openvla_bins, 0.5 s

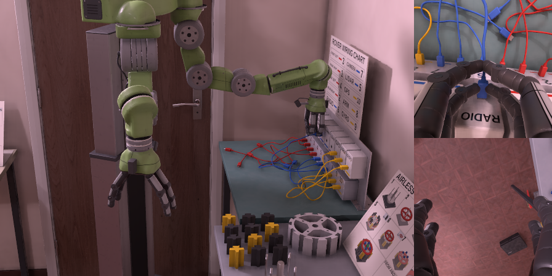R -160 160 1289, -1 93 37, 96 11 -27, 126, tips 18 -74 147, 18 74 147, -18 74 147, -18 -74 147. L 432 -24 2139, -4 94 33, -15 -33 93, 0, tips 18 4 145, 18 -5 145, -18 -11 146, -18 11 146. Base. Camera 918, 1 -93 -37

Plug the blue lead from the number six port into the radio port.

128 128 128 128 128 128 255 128 128 128 128 128 128 128 128 128 128 128 128 128 129 128 128 128 128 0 128 128 128 128 128 128 128 128 128 128 128 128 128 128 128
